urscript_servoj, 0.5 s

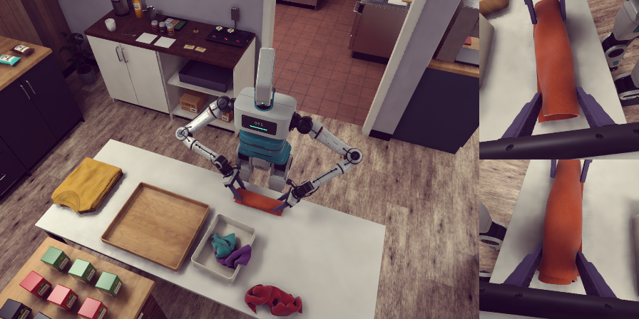R joints 50 44 -82 119 57 -53 -18, 360 -17 28, 12 54 -83, 99 -1 14, 69. L joints 33 74 -63 118 89 -46 -61, 359 205 29, 11 -55 -83, -99 0 -14, 70. Torso joints 398. Base. Camera 1416 381 1721, -59 -23 -77, -36 93 -1
servoj([0.8727, 0.7638, -1.4307, 2.0855, 0.9965, -0.9187, -0.3091]) # right
rq_move(117) # right
servoj([0.5833, 1.2848, -1.0974, 2.0596, 1.5511, -0.8063, -1.0689]) # left
rq_move(115) # left
set_torso([0.398])
set_base([0.000, 0.000, 0.0000])

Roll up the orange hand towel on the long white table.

rq_move(151) # right
servoj([0.5819, 1.2833, -1.0982, 2.0574, 1.5501, -0.8048, -1.0703]) # left
rq_move(150) # left
set_base([0.000, 0.000, -0.0001])
